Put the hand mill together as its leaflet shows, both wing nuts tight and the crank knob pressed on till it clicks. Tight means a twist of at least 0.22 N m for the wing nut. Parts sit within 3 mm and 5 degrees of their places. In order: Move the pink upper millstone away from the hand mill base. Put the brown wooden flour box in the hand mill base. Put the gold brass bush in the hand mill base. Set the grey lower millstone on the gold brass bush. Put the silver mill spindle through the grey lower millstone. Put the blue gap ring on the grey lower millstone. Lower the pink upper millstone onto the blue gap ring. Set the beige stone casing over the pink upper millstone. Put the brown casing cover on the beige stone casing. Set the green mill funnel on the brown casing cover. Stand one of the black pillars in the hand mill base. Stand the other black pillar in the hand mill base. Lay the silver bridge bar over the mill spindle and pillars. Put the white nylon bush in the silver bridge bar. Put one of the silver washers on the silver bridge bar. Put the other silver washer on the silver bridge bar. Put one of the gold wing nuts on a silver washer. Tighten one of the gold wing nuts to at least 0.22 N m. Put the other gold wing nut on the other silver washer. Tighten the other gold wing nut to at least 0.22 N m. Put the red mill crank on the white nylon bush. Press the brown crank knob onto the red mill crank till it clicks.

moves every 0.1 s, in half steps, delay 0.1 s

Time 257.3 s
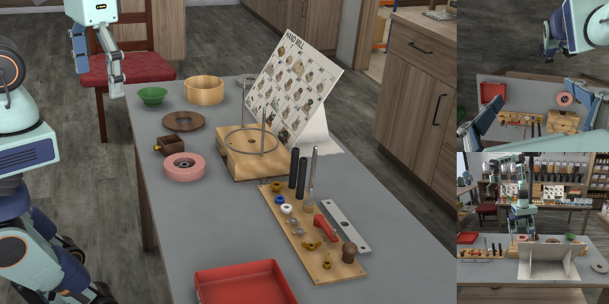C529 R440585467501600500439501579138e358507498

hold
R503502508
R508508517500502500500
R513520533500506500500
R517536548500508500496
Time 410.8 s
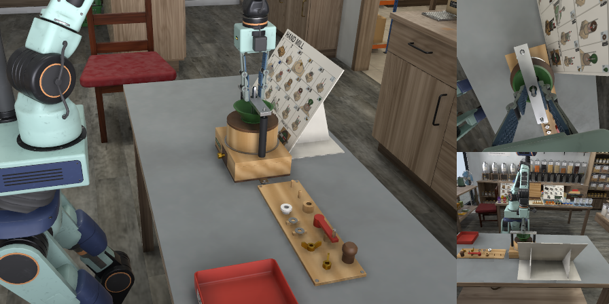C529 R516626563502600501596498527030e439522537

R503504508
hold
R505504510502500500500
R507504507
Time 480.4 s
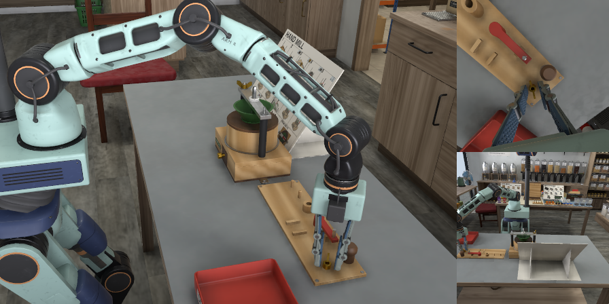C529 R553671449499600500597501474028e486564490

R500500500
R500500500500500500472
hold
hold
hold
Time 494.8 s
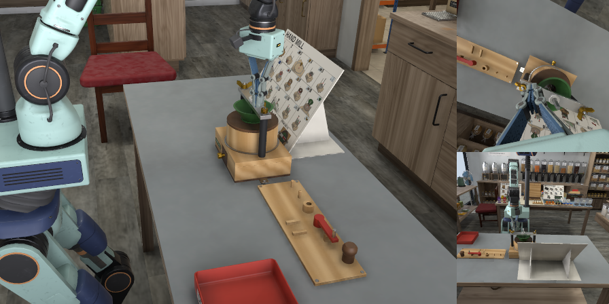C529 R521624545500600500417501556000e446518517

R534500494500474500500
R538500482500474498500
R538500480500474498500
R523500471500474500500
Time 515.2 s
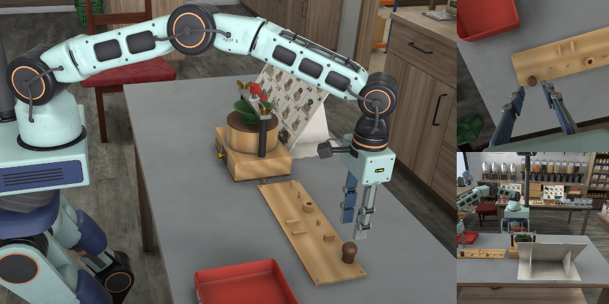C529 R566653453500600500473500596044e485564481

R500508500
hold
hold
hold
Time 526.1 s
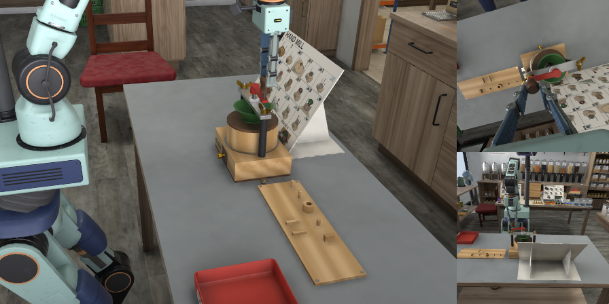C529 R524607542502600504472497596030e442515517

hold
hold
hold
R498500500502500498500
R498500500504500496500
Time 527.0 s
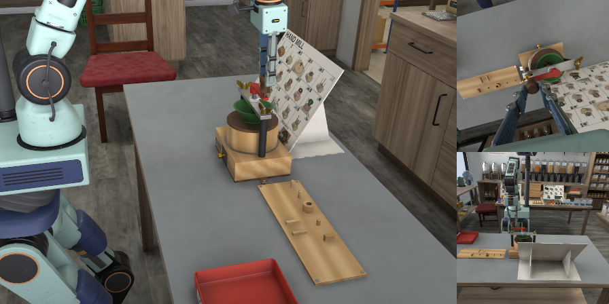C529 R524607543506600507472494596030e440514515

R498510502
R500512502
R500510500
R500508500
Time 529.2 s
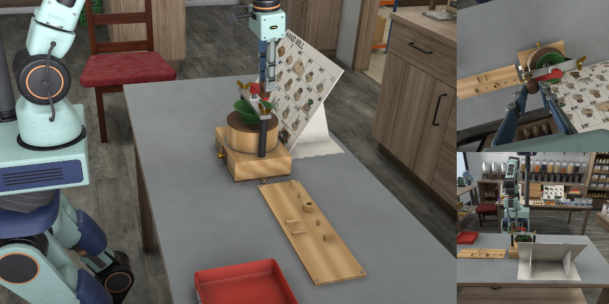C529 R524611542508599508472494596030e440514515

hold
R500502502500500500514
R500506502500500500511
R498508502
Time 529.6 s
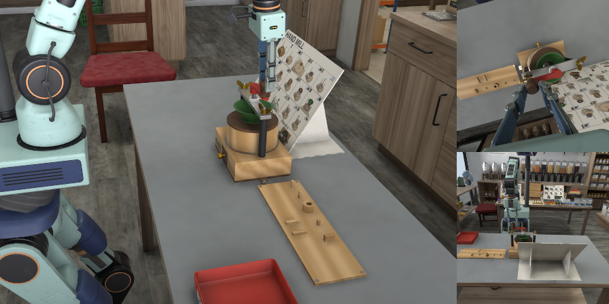C529 R524611543508599508472494596038e440514515

R498506500
R498500500
R498482498
R496464498500500500540
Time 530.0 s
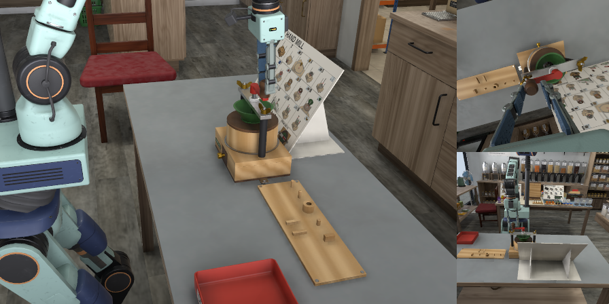C529 R524611543507599508472494596041e440514515

R481448492500500500540
R460440486500500500540
R438450480500500500540
R421464476500500502540
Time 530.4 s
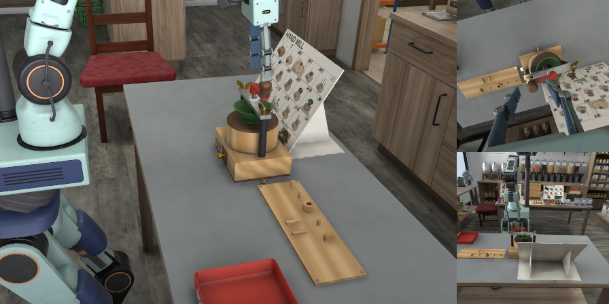C529 R518600541508599509472494596074e433511512

R421478478500500502540
R428484481500500502540
R442488486498500502529
R459492490
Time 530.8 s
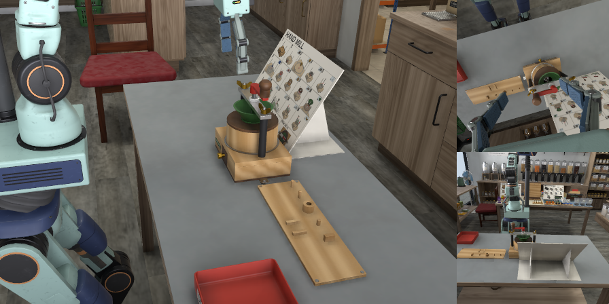C529 R501595536508599509472494596130e417505505

R479496494
R494498499
hold
hold
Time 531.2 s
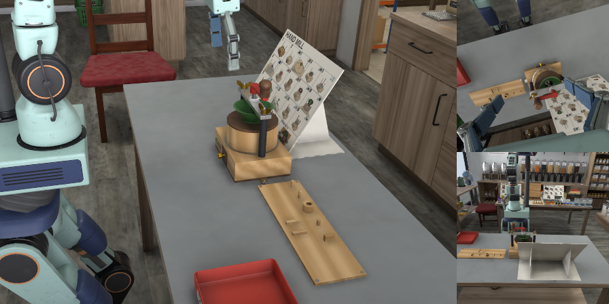C529 R497594535507599508472494596138e412505503

hold
hold
hold
hold
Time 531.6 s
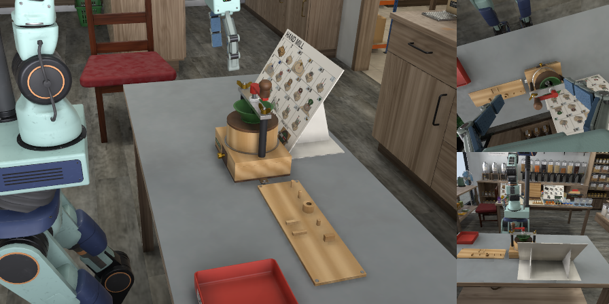C529 R497594535507599508472494596138e413505503

hold
hold
hold
hold
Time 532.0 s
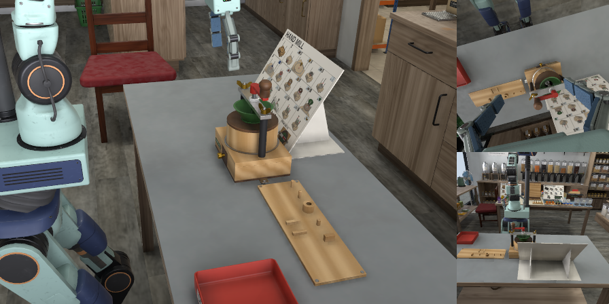C529 R497594535507599508472494596138e413505503

done
